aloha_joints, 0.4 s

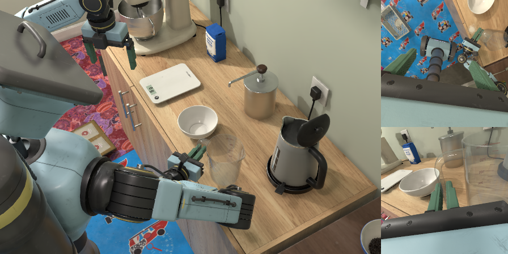R joints 34 38 -90 97 -46 -83 -66, 469 -227 899, 96 -25 -14, -25 -97 1, 9. L joints 101 8 -70 82 98 -112 78, 422 -8 1283, 0 0 -100, 0 -100 0, 110. Torso joints 405. Camera -395 -546 2056, 62 25 -75, 30 -95 -7
[1.761, 0.133, -1.224, 1.429, 1.718, -1.961, 1.360, 1.00, 0.587, 0.664, -1.569, 1.694, -0.809, -1.452, -1.153, 0.08, 0.405]

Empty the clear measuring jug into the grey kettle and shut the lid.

[1.760, 0.132, -1.224, 1.429, 1.717, -1.961, 1.360, 1.00, 0.563, 0.619, -1.584, 1.600, -0.837, -1.439, -1.100, 0.00, 0.405]
